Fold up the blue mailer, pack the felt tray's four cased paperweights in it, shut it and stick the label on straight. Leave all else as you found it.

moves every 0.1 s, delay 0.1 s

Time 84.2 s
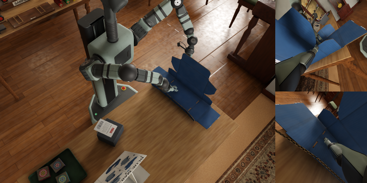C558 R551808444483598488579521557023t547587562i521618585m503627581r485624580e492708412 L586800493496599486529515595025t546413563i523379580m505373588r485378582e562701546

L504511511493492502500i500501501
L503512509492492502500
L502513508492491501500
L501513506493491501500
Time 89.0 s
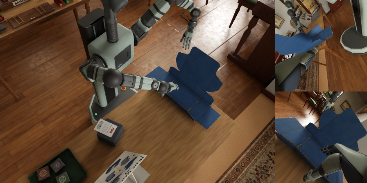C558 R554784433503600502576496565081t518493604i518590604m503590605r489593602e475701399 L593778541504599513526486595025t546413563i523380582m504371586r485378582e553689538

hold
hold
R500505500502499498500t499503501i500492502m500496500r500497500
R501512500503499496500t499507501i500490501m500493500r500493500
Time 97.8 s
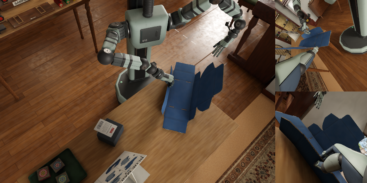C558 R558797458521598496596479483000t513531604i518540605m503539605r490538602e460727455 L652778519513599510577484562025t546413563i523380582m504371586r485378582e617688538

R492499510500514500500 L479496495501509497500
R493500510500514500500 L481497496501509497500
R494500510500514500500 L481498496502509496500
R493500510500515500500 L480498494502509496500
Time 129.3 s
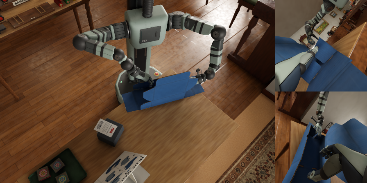C558 R515780447507600500598493484061t513502605i517576605m503576605r490576602e424719474 L581808459447583483579556525024t546413562i522381582m503371585r485379582e630732510

R475502501500482497500 Li506506506
R475502503500482496500 Li506509509
R473504508500482496500 Li506507506r497503503
R472506513501483496500 Li505510509
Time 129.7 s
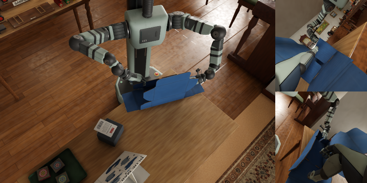C558 R504781447512599502599488511061t513502605i517576605m503576605r490576602e417725479 L581808459447583483579556525025t546413562i522379582m503371585r485379582e630732510

R474509517502485495500 Li506506505
R478510517502485495500
R485511514501487496500 Li506505504
R491514510501490497500 Li506505504
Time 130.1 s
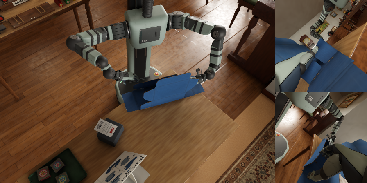C558 R493784454519598507592480534061t513502605i517576605m503576605r490576602e412730484 L581808459446583483579556525025t546413562i522380582m503371585r484379583e630732510

R497519508501493498500 Li506505504
R501522506 Li506506504r499502502
R503522504500498500500 Li506506504
R504519503 Lr499502502
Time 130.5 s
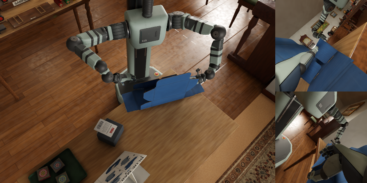C558 R491792457522597510587476543061t513502605i517576605m503576605r490576602e412732483 L581808459446583483579556525025t546413562i522380582m503371585r484379582e630732510

R503511502500499500500 Li506508505r499502503
Li506505503
R500500501 Li505502502
Li505503504r497503504
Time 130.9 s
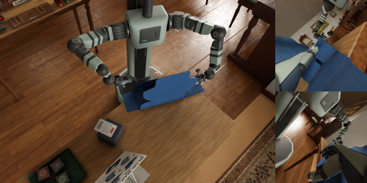C558 R492797458521597511586476545061t513502605i517576605m503576605r490576602e413733481 L581809459447583483579556525024t546413562i524382582m503371585r486377580e630732510

Li504501501r497503503
Li503503503
R502499500 Li503503504r497505505
Li502506507r497506506
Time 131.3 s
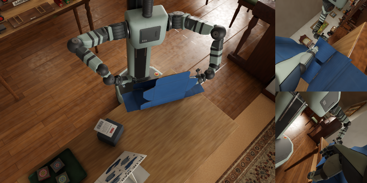C558 R492797458522597511586476545061t513502605i517576605m503576605r490576602e413733481 L581808459447583482579556524025t546413562i525379579m503371585r485376579e630732510

R502500500 Li501506507
Li501505506
Li501505505r497504504
Li502505506r497505505
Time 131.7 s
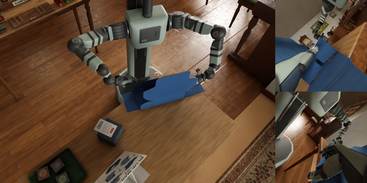C558 R492798458522597511586476545061t513502605i517576605m503576605r490576602e413733481 L581808459447583482579556524024t546413562i523380581m503371585r485378581e630732510

R501501497 Li502506506r497504504
R503504491500501500500 Lr497505504
R505506486500503500500 Li503505505r497504503
R506505485500503500500 Li503503503r498505504
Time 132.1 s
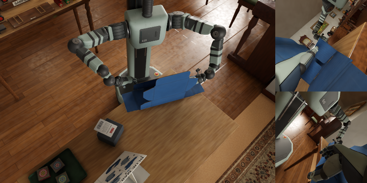C558 R492798456522597511586476544061t513502605i517576605m503576605r490576602e415732480 L581808459447583482579556524024t546413562i522382583m503371585r485378582e630732510

R507502485499503501500 Lr497504503
R510500486499504502500r499500500 Lr497505503
R513499487499505503500 Li504502503r497503501
R516498489498505503500 Li505502503r497502500
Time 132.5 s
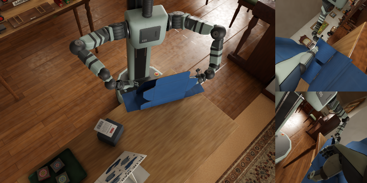C558 R495800449521597509589477540061t513502605i517576605m503576605r490577602e418731476 L581808459447583482579556524024t546413562i521381583m503371585r485378582e630732510

R517498492499505503500r499501500 Li505504504r498503501
R519498494499505502500e511501490 Li505504505r498502501
R520498494499504502500 Li505505506r499501500
R519498495499504501500 Li505505506r499501501
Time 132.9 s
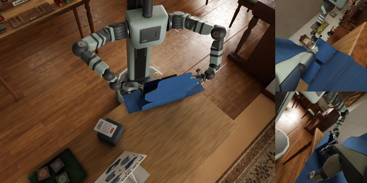C558 R503799445517598507592482534061t513502605i517576605m503576605r490576602e423730472 L581809459447583483579556525026t546413562i522378579m503371585r484380582e630732510

R520498495 Li504506506r500501502
R521499496500501500500r499503500
R522500499m500503500 Li501505505r501501502
R521500504r500502500 Lt501500500i500505504r501501502
